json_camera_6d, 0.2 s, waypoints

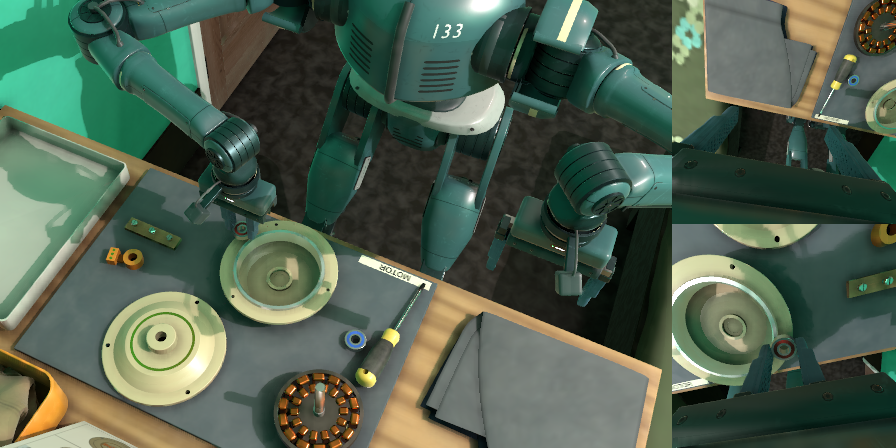R -155 4 1204, -4 55 83, -90 -38 20, 30. L 259 68 937, -4 55 83, -91 -37 20, 110. Base. Camera 1104, 4 -55 -83
{"right": {"position": [-0.155, 0.004, 1.204], "rotation": [-0.424, 0.747, -0.513, -0.905, -0.376, 0.200], "gripper": 0.030}, "left": {"position": [0.259, 0.068, 0.937], "rotation": [-0.415, 0.751, -0.514, -0.909, -0.366, 0.200], "gripper": 0.110}, "base": [0.000, 0.000, 0.000]}

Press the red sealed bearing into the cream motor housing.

{"right": {"position": [-0.116, 0.032, 1.185], "rotation": [-0.423, 0.745, -0.516, -0.905, -0.373, 0.204], "gripper": 0.000}, "left": {"position": [0.259, 0.068, 0.937], "rotation": [-0.415, 0.750, -0.514, -0.909, -0.367, 0.199], "gripper": 0.110}, "base": [0.000, 0.000, 0.000]}
